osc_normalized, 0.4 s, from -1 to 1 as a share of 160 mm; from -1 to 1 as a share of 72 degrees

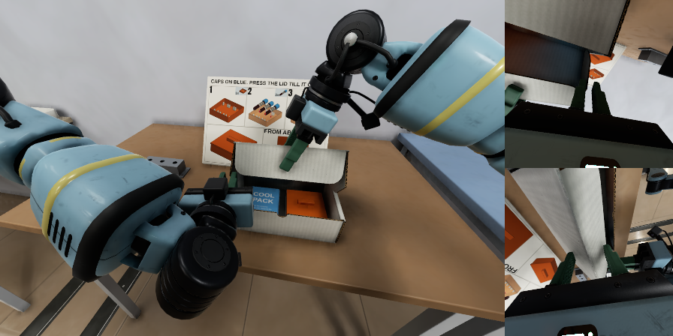R 586 2 972, 0 38 -93, -100 0 0, 54. L 540 118 932, 98 13 -16, -14 99 -6, 13. Base. Head 10 35. Camera 244 15 1175, 81 14 -57, 17 -98 0

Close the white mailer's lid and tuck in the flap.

[-0.055, 0.001, -0.060, -0.005, -0.079, -0.002, 0.11, 0.093, 0.348, -0.040, 0.194, 0.177, 0.078, 0.67, 0.000, 0.000, 0.000, 0.000, 0.000]
